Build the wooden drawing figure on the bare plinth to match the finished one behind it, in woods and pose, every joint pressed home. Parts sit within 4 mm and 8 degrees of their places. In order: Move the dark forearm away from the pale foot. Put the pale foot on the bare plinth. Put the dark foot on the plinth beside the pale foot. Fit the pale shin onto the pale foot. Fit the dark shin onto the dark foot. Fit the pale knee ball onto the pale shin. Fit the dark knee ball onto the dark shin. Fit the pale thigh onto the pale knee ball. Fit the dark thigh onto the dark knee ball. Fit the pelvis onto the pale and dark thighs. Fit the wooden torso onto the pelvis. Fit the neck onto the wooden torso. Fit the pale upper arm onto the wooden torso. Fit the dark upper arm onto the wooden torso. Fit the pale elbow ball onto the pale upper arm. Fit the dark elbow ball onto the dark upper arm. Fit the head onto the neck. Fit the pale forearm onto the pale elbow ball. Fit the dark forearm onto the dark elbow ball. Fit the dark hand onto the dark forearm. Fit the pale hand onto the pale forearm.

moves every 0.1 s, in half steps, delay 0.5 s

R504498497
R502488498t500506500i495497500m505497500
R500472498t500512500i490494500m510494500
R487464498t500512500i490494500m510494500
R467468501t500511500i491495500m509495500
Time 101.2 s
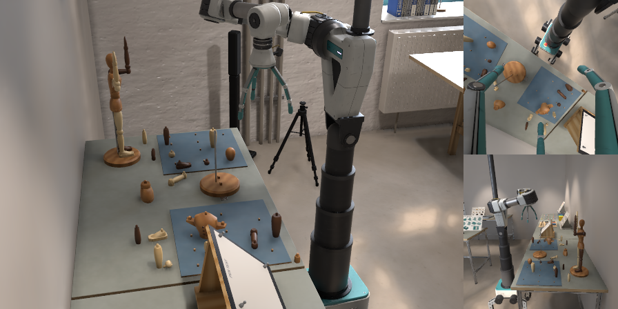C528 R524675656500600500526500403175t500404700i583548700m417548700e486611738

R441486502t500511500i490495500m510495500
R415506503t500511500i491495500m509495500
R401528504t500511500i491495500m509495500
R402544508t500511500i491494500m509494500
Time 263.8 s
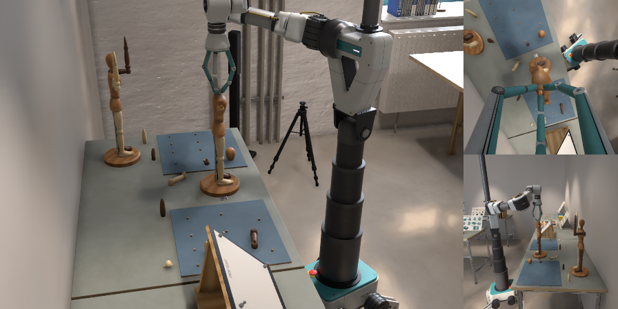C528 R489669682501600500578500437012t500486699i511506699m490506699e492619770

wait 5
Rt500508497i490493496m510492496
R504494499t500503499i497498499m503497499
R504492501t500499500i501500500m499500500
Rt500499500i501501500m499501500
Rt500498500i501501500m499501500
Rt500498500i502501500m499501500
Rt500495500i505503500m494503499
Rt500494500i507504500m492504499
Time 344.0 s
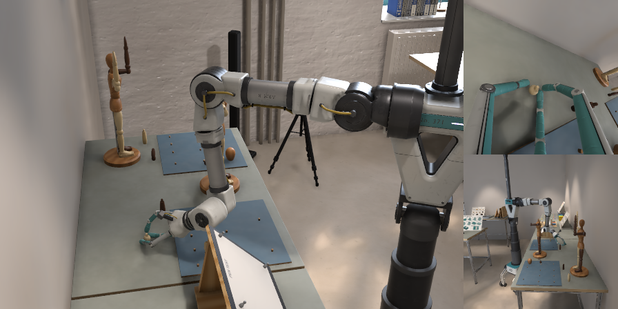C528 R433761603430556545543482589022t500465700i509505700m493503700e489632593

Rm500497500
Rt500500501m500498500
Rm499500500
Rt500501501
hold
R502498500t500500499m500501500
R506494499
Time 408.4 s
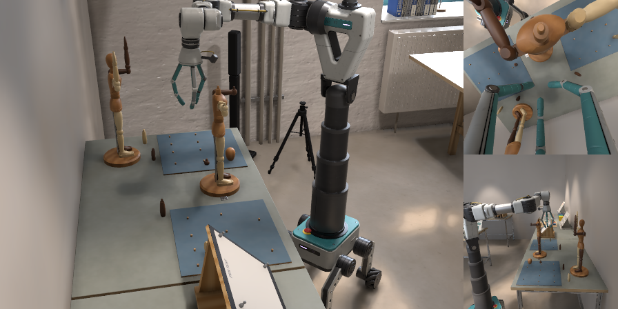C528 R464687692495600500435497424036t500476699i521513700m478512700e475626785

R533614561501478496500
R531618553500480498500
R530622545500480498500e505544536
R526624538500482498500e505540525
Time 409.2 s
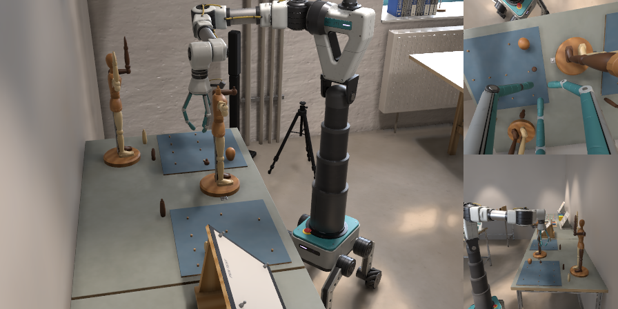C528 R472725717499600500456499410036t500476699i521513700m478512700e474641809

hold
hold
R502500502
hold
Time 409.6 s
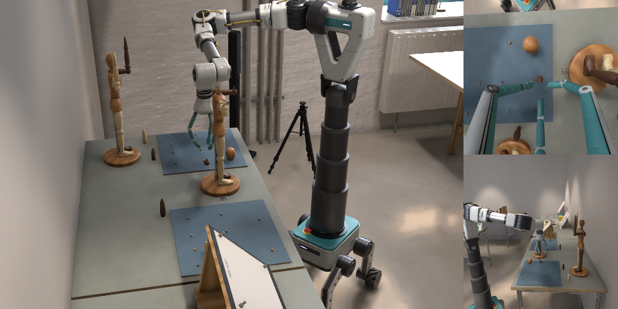C528 R475743722500600500464500407036t500476699i521513700m478512700e475646810

hold
hold
hold
hold
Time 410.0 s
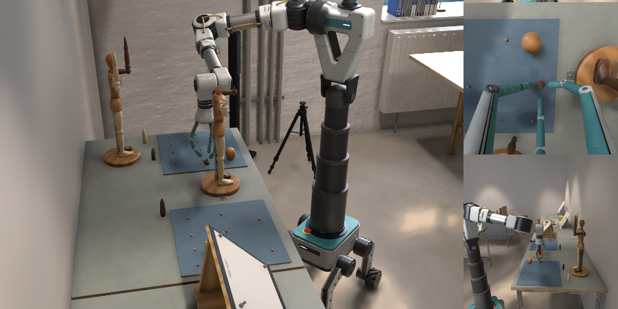C528 R475752722500600500467500405036t500476699i521513700m478512700e475649809

R502498500
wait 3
R502512500i499499500m501500500
R504526499500498500500t500507498i489494497m511494497
R504534499t500501500i498499500m502499500
R502532500t500506499i492495498m508496498
R502528502t500498501i504502501m496502501
R504522501m497502501
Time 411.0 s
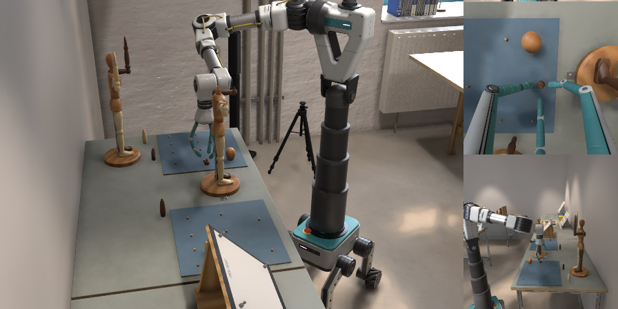C528 R475752722500600500467500405036t500476699i521513700m478512700e475649809

Rt500497501
hold
hold
hold
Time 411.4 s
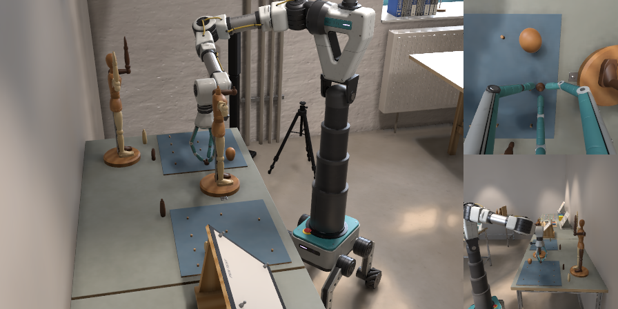C528 R475758722500600500468500405022t500481698i514508698m485508698e475652807

Rt500504500i497498500m504498500
hold
Rt500504500i497498500m504498500
Rt500504500i497498500m504498500
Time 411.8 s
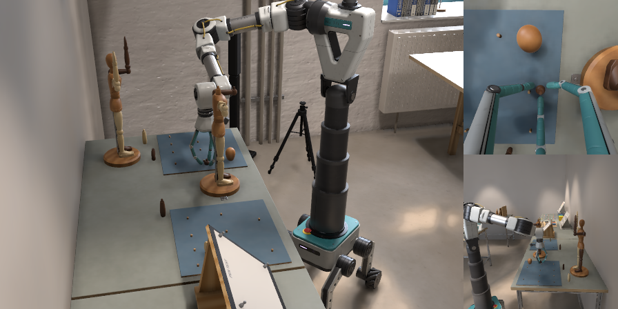C528 R475760722500600500468500405031t500478699i518511699m481511699e476653807

Rt500504500i497498500m504498500
Rt500504500i497498500m504497500
Rt500501500i499500500m502499500
Rt500505498i493496498m507495497
Rt500510496i487493495m513492494
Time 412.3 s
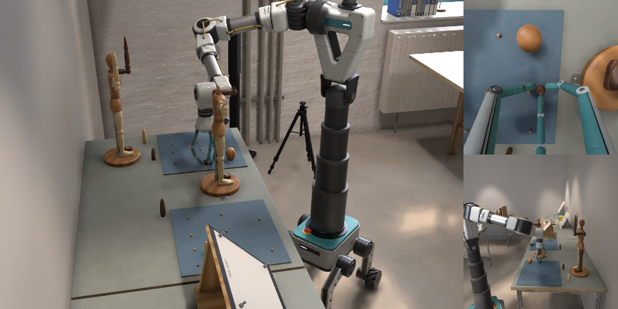C528 R475760722500600500468500405023t500482699i516509699m485509699e476653807

Rt500512495i485491493m516491493
Ri486491494m515491494
Rm514491494
Rt500511497
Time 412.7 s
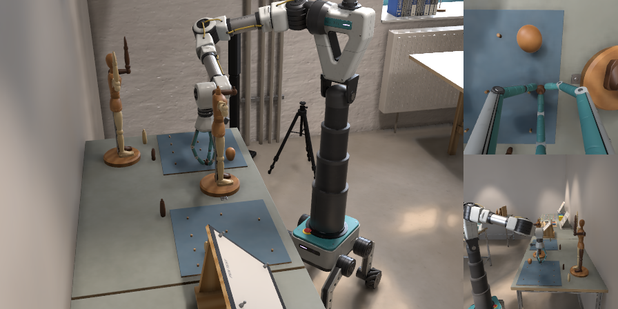C528 R475760722500600500468500405018t500485699i514508699m487508700e476653807

hold
hold
R502472500
R502444500500496500500
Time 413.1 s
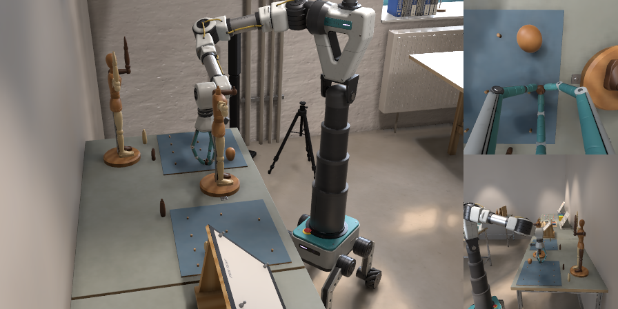C528 R475760722500600500468500405015t500486698i512507699m489508699e476653807

R504408499498488500500e495460524
R506384501500480498500e494452522
R508370500500474500500e495446524
R512364500500472500500e496448519
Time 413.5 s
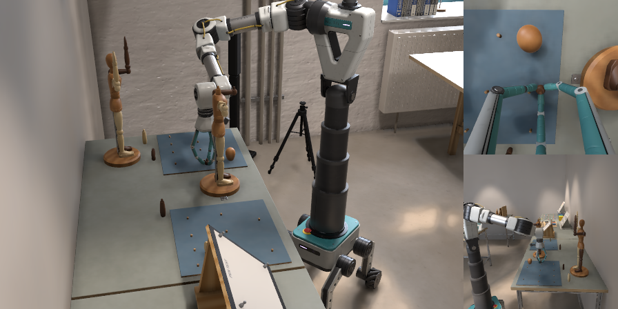C528 R475760722500600500468500405015t500485699i513507699m489507699e476653807

R514362499500470500500m513490494e497448515
R518360498502468498500
R522360498502466498500
R525362495502464500500
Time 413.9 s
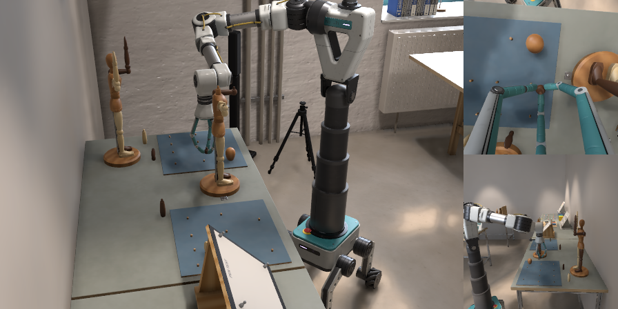C528 R476742722500600499478499403015t500485699i513507699m489507699e475645811

R531364494500464500500
R536366488500464500500
R544368485500464500500e500450482
R549370478502464500500e500446471
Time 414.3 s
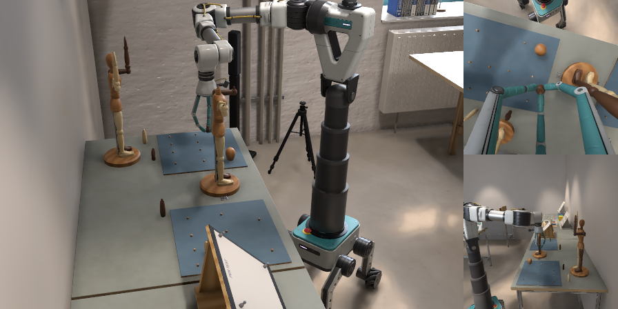C528 R477721722500600499494499400015t500485699i512507699m489507699e474638813

R555374470502464500500
R561380459502466498500
R566390446500468498500
R566402433500470500500
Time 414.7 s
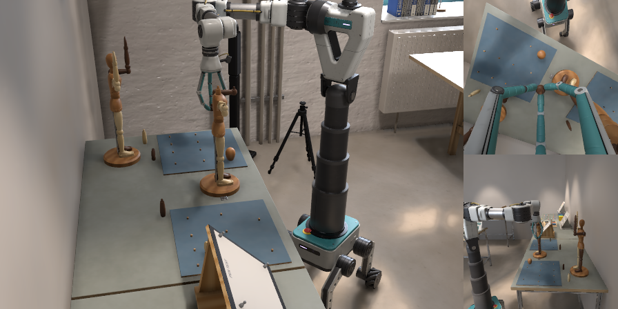C528 R483695720501600498518498402015t500485699i512507699m489507699e474629812

R561426426500474500500
R552452426500478500500e515468421
R535482442500484500500
R521504463
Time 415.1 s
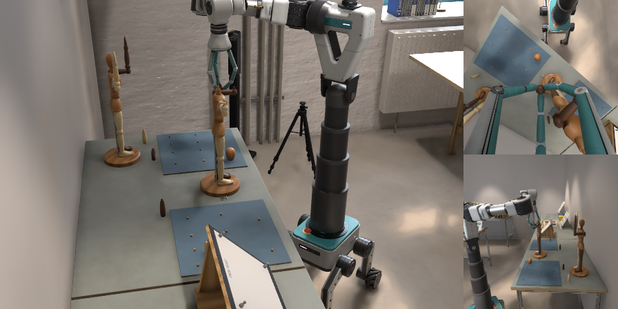C528 R493675713501600499538498407015t500485699i512507699m489507699e474619802

R511510483
R505508495498498500500
R504502499
hold
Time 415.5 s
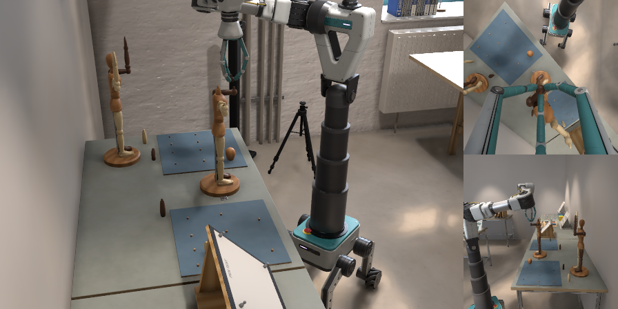C528 R501665702501600499550499413015t500485699i512507699m489507699e476614790

Ri487490495
hold
hold
hold
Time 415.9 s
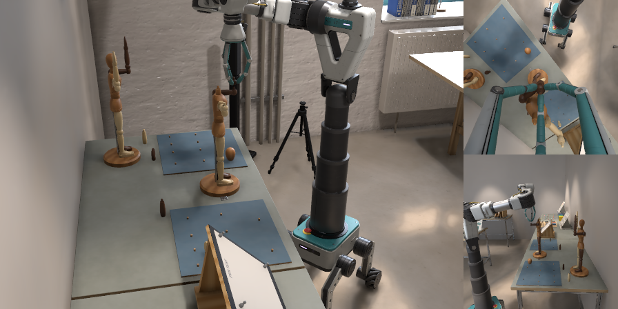C528 R502667698501600499552498415015t500485699i512507699m489507699e477614785

hold
hold
R506500501502500500500
R506504499
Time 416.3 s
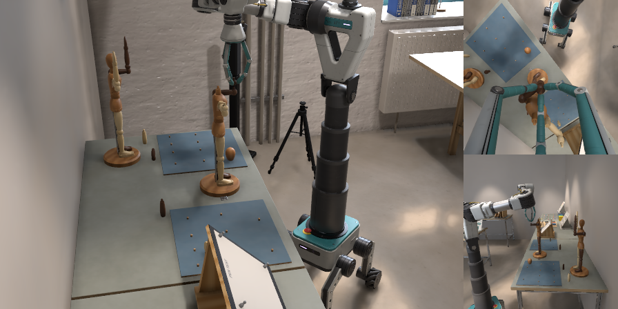C528 R502667698501600499552498415015t500485699i513507699m489507699e477614785

R506508499504500499500m512490495
R504510499
R504512499
R504512499
R504512501
R504512501
R504512501
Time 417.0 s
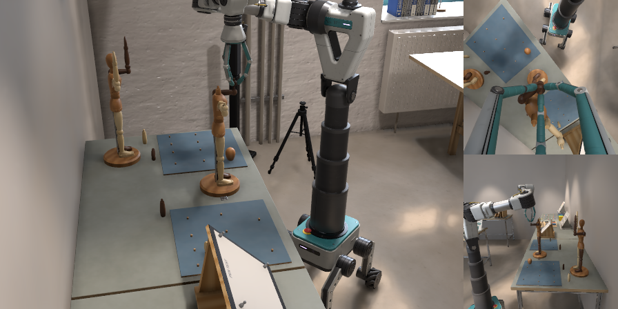C528 R503668698502600500552499415015t500485699i513507699m489507699e477614785

R504512501
R504514501
R504496499
hold
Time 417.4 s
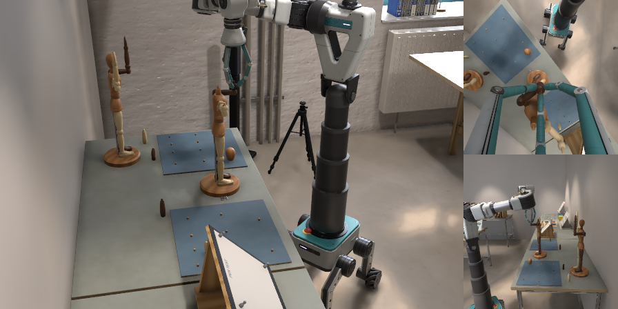C528 R503670698502600501552499415015t500485699i512506699m488506699e477615784

hold
R504496501
hold
hold
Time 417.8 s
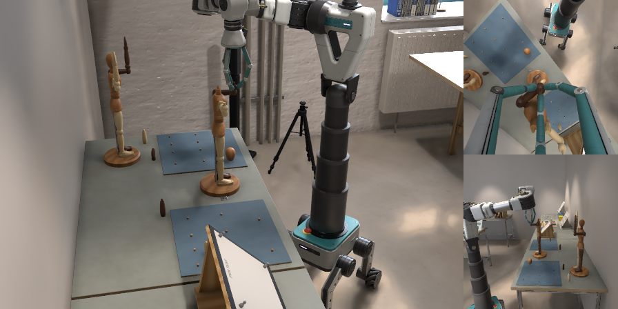C528 R503671698502600500552499415015t500485699i512506699m488506699e477616784

Rt500506498i494496497m506495497
Rt500499500i499500500m500500501
Ri501500500m499500500
Rt500499500i501501500m499501500
Rt500498500i502501500m499501500
Rt500497500i502501500m498501500
Rt500492500i508504500m492505500
Rt500487500i512507500m487508500
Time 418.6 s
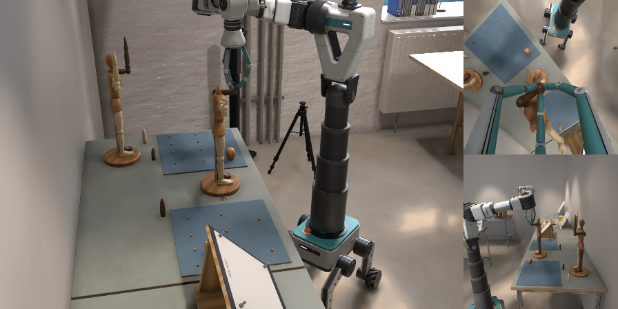C528 R503671698502600501552499415018t500483699i513507699m487507700e477616784

Ri511507500
hold
hold
hold
hold
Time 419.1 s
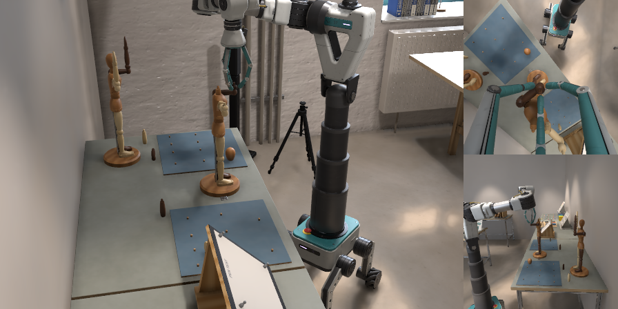C528 R503671698502600501552499415032t500476699i519510699m481511699e477616784

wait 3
R502486502
R503468504
R497456513
R489460527
R481480549
